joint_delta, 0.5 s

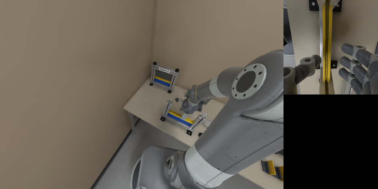R joints 14 8 2 134 -12 38 2, 445 -85 158, 9 -3 -100, 93 -37 10, 39, tips 0 -32 175, 30 31 178, 0 30 178, -30 30 178. Torso joints 805. Base. Camera 17 171 821, 64 12 -76, 19 -98 0

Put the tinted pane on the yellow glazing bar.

R516481478479509346532496t500501500i500498500m500499500r500499500 B500500500
